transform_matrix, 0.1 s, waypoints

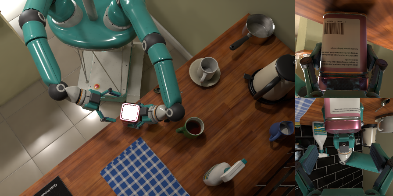R 605 215 158, 6 87 -50, -100 7 0, 96. L 610 270 64, -5 -72 -69, 100 -7 0, 73. Camera 888 349 1139, -32 -2 -95, -8 100 1
right matrix: -0.037 -0.998 0.057 0.605 -0.496 0.068 0.865 0.215 -0.867 0.003 -0.498 0.158; gripper: 0.096
left matrix: 0.046 0.997 -0.055 0.610 0.690 -0.071 -0.720 0.270 -0.722 -0.005 -0.692 0.064; gripper: 0.073

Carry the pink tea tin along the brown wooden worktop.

right matrix: -0.036 -0.998 0.057 0.606 -0.496 0.068 0.866 0.215 -0.867 0.003 -0.497 0.158
left matrix: 0.043 0.998 -0.046 0.610 0.687 -0.063 -0.724 0.270 -0.725 0.000 -0.689 0.064; gripper: 0.063
